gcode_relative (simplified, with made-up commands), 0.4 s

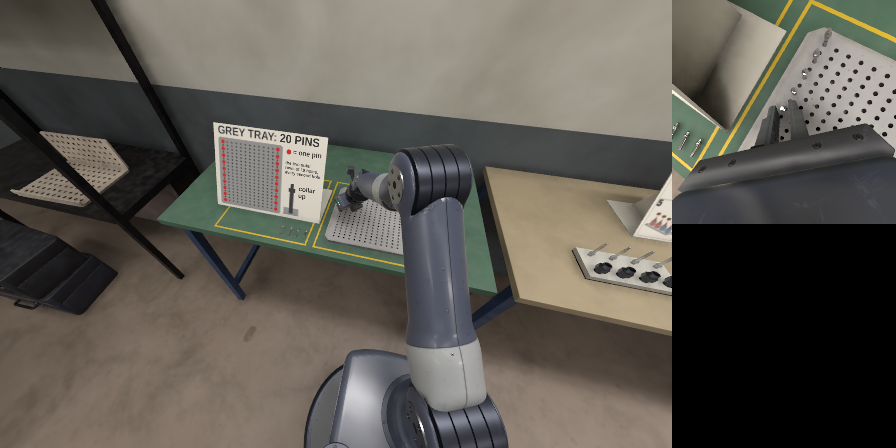R 623 300 34, 36 38 -85, 73 -68 0, 16. Base. Camera 16 173 665, 62 16 -77, 25 -97 0

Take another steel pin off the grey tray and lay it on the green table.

G91 G1 X-0.2 Y0.0 Z-0.5 A0.1 B-0.4 C0.0 S5.0
